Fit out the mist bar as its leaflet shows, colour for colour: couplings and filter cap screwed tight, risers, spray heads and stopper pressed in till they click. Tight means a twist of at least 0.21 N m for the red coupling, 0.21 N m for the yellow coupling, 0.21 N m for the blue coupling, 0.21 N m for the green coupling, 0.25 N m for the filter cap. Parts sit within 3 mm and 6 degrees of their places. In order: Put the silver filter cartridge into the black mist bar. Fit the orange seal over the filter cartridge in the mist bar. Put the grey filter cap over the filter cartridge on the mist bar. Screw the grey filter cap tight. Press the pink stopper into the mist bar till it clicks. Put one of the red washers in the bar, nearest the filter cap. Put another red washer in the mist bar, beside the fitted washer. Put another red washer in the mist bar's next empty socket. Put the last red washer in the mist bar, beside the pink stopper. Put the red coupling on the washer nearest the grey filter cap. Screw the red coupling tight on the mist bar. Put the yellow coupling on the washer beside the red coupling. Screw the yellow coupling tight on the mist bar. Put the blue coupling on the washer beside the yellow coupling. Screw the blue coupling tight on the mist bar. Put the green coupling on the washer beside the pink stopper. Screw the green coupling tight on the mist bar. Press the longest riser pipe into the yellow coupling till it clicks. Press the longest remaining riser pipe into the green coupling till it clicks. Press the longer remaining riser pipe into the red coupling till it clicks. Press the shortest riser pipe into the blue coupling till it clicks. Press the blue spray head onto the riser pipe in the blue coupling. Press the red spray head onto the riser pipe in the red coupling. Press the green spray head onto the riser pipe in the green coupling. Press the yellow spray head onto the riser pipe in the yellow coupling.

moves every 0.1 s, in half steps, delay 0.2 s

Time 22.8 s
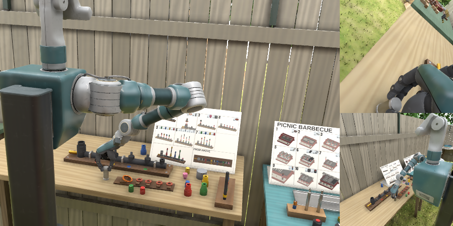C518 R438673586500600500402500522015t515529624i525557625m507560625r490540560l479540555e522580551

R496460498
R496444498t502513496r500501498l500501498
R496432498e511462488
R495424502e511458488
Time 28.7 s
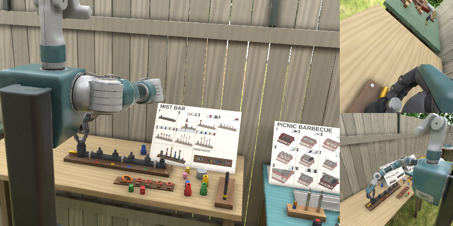C518 R400660633499600502402498522014t516529624i525557625m507560625r490543556l478541551e483584580

Rt500504499i499498499m500498499
Rt500499500i500501500m500501500
Rt500499500i501501500
Rt500498500i500502500m500502500
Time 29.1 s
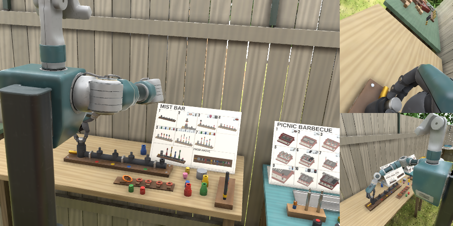C518 R400660633499600502402498522016t515528624i524557625m507560625r490543556l478541551e483584580

Rt500498500i500502500m500502500
Rt500495500i500507500m500507500r500499501l500499501
Rt500494500i500511500m500508500r500499502l500499504
Rt500496500i499510500r500498506l500499503
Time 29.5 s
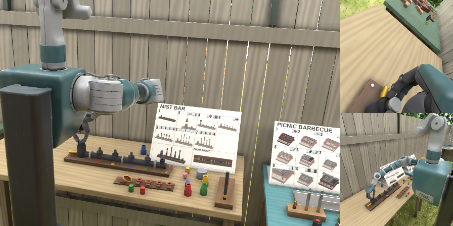C518 R400660633499600502402498522021t515526624i525560625m507563625r490543556l478541551e483584580

Rt500499500i499506500r500499504l501499506
Rt500502500
Rr500498503l501499504
Rr500498503l500500502
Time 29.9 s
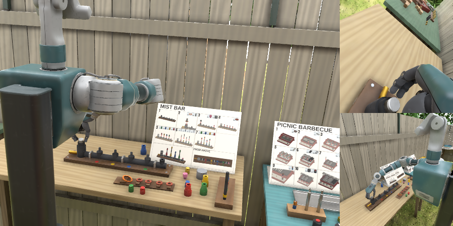C518 R400660633499600502402498522034t515521624i524570625m507570625r490541561l478540556e483584580

Rr500499503
Rr500500502l500500501
R498498499
R496490498r500501501
R497480496r500501501
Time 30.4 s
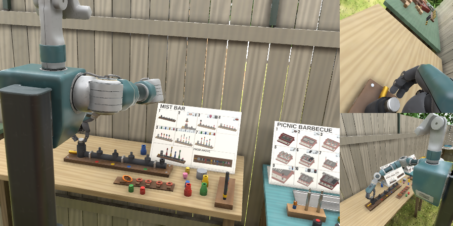C518 R400660633499600502402498522032t515523624i524570625m507571625r490539564l478539559e483584580

R499466497r500501501
R503456495
R512458486e523470494
R528470471e539472486
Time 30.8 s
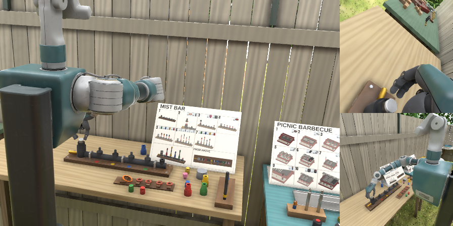C518 R400656633499600502402498522032t515523624i524570625m507571625r490540565l478539560e484582580

R547488456e555480476
R562504444e566488466
R568514436e570496459
R568514436498500499500e571498453
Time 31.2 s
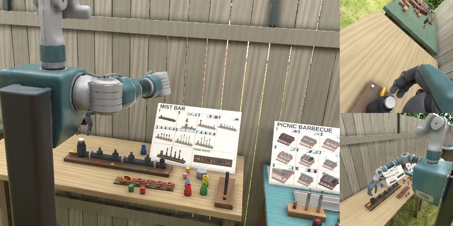C518 R406650628499600502402498522032t515523624i524570625m507571625r490540566l479539560e492576577

R567516438e565500452
R567518438e561500450
R565516437498500499500
R566514435
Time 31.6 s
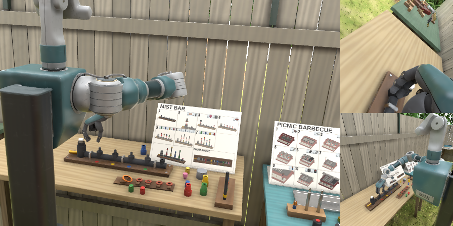C518 R420653615499600502403499522032t515523624i524570625m507571625r490540566l479539560e507574568

R567514438498500499500
R567518438e551504434
R565524438
R563530442498500499500
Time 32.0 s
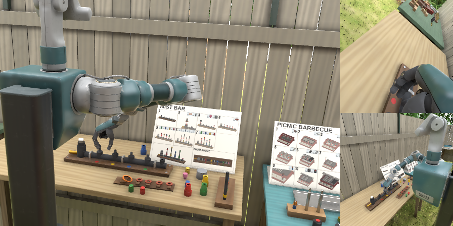C518 R435656602499600501403499522032t515523624i524570625m507571625r490540566l479539560e519574555

R559540445
R554542451
R543544459
R530542471
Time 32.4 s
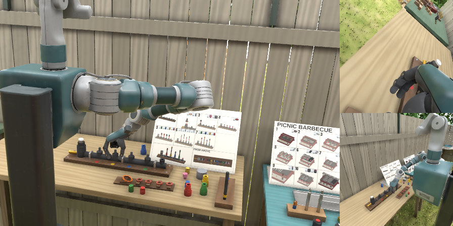C518 R449662591499600501403499523032t515523624i524570625m507571625r490540566l479539560e528577541

R517540484e503512490
R506536492
R499528497
R497520496
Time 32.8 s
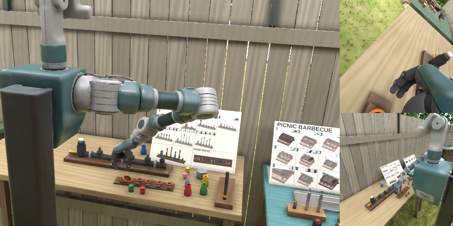C518 R456671584499600500403499523032t515523624i524570625m507571625r490540566l479539560e531580534

hold
hold
hold
R496504500
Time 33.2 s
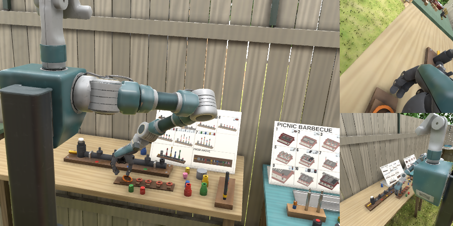C518 R457676584499600500403499522032t515523624i524570625m507571625r490540566l479539560e530582535

R494508499
R491514500
R491518500
R493516501499500497500
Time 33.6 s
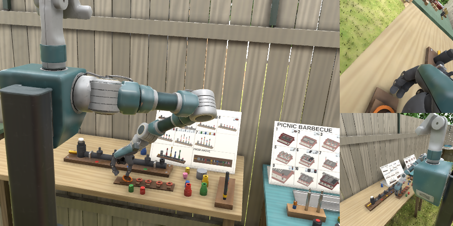C518 R456677584499600500403499522032t515523624i524570625m507571625r490540566l479539560e530583536

R494510499
R492504498
R489502499
R487500500
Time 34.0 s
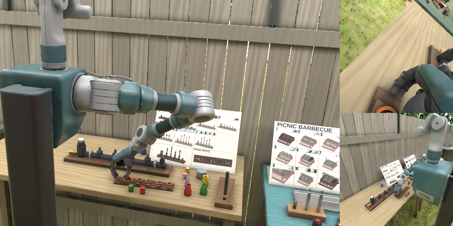C518 R455680584500600500403500522032t515523624i524570625m507571625r490540566l479539560e529584538

R487500500
R487500500
R487500500
R487500500
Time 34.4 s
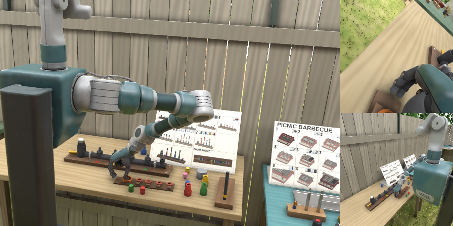C518 R453680585500600500403501522033t515523624i524570625m507571625r490540566l479539560e528585539

R487500500
R487502500
R487502500t499502500
R492500498
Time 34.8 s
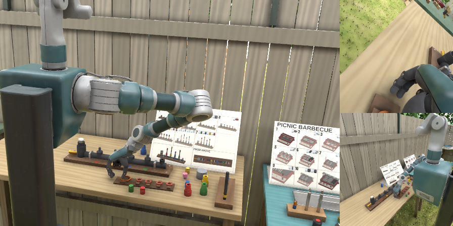C518 R451680585501600500403501522033t515522624i524570625m507571625r490540566l479539560e527585541

R499498497
R504492497t500503500
R504484496
R504480496t501500500e509486491
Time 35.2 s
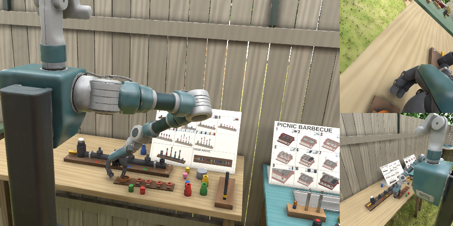C518 R451680585501600500403501522032t514524624i524570625m507571625r490540566l479539560e527585542

R504480496
Rt500499500
R499494497t500499500
hold
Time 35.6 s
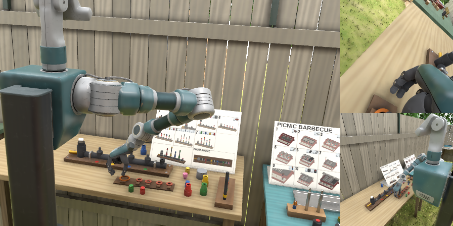C518 R452676585500600500403500522031t515524624i524570625m507571625r490540566l479539560e528583540

hold
R501500498t500495500i500505500m500505500
R505500498t500489500i500511500m500511500
R511500496
R514500494
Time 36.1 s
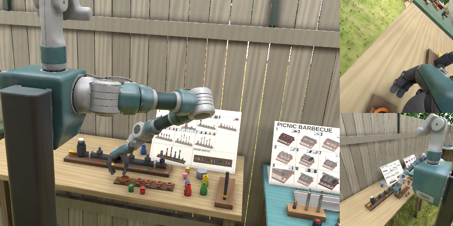C518 R453676584500600500403500522036t515521624i524573626m507573626r490540566l479539560e529582539

R516500495
R516500495
R515504496
R513508496
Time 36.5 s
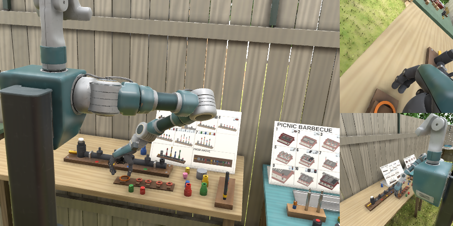C518 R456676584500600500403500522053t515513624i524581625m507581626r490540566l479539560e530582537

R509512496
R504516496
R499518497
R496518498
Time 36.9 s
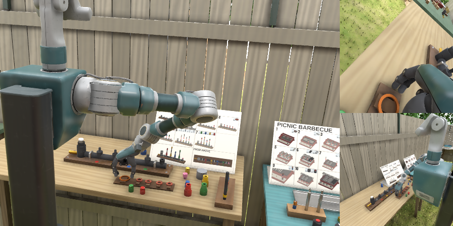C518 R459678583500600500403500522054t515513624i524581625m507581626r490540566l479539560e531583534

R498514499
R498510499
R496504498
hold
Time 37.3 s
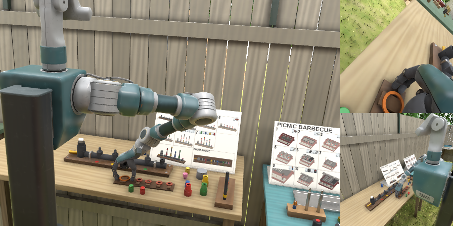C518 R459682583500600500403500522054t515513624i524581625m507581626r490540566l479539560e530586535

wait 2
Rt500503500i500497500m500497500
Rt500509500i500492500m500492500
Rt500502500i500499500m500499500
Rt500506499i500497499m500497499r500500499l500500499
Rt501510498i499495499m500496499r500500497l501500497
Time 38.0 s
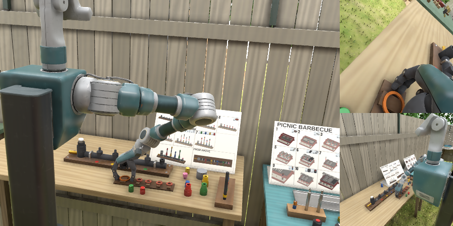C518 R459682583500600500403500522048t515515624i524579626m507578625r490540566l479539560e530586535

hold
Rr500500497
Rt500508499i500496500m499495499r500500497l501500498
Rl501500498
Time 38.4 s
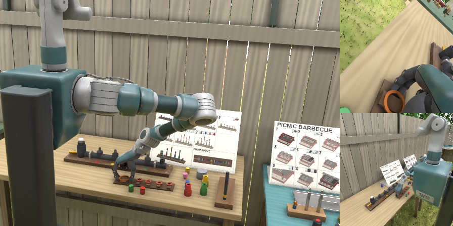C518 R459682583500600500403500522039t515521624i523575625m507576625r490540563l479539557e530586535

Rm500494499r500500497l500500498
Rr500500497l500500498
hold
R498496499t500509499r500501497l500501498
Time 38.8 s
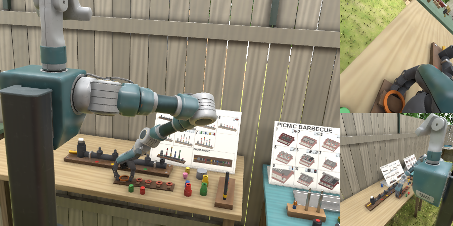C518 R459682583500600500403500522038t515521624i524574625m506575625r490540560l479539555e530586535

R498492499
R496486498
R496482498r500501499l500501499e504486497
R496474498e504482496
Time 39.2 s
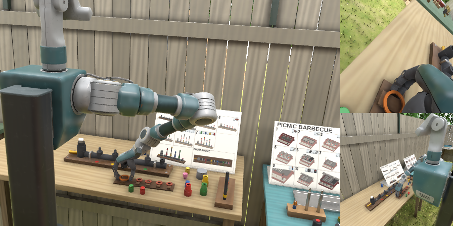C518 R459681583500600500403500523038t515521624i524574625m507575625r490541557l479540552e530586535

R496468498e506482492
R497466496r499501499l500501499e508484488
R499466497e506486487
R498470499e506486487
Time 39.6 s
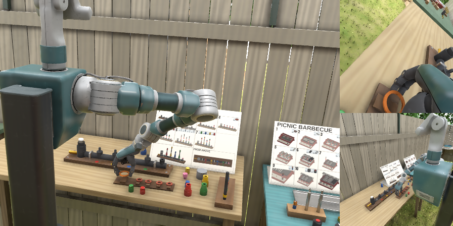C518 R459676583500600500403500522038t515521624i524574625m507575625r490541557l478541552e531582534

R496474498e504488491
R496486498e503496495
Re502498496
hold
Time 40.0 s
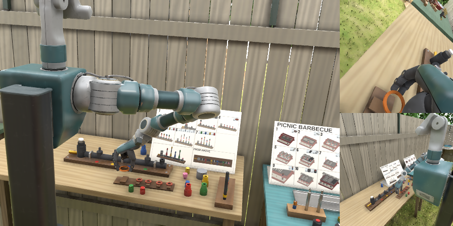C518 R459670583500600500403500522038t515521624i524574625m507575625r490542556l478542551e532579532

hold
hold
hold
R496492498
R494484499
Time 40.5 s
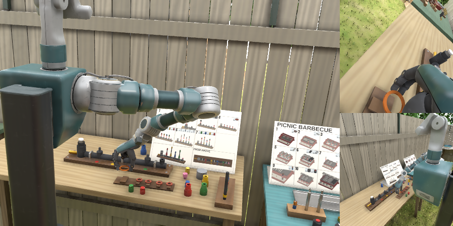C518 R459670583500600500403500522038t515521624i524574625m507575625r490542556l478542551e532579532

R493472501
R491462500
R488450501
R486442502
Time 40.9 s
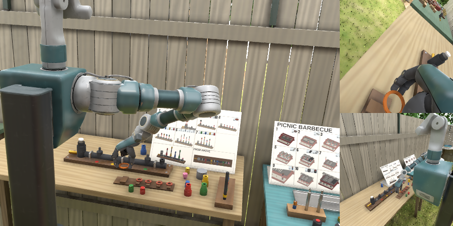C518 R459666583500600500403500522038t515521624i524574625m507575625r490542556l478542551e533578531

R475444514
R462454526e490478533
R448472541e476484557
R439484550e467492571
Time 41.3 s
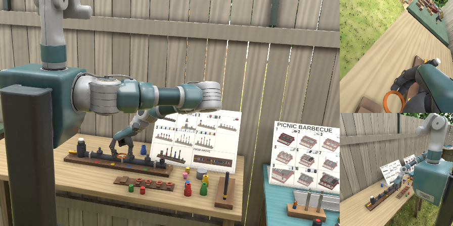C518 R455655585500600500403500522038t515521624i524574625m507575625r490542556l478542551e533574531

R435490554e460496574
R435494553e458502571
R435490553e456502565
R435490553e452502563
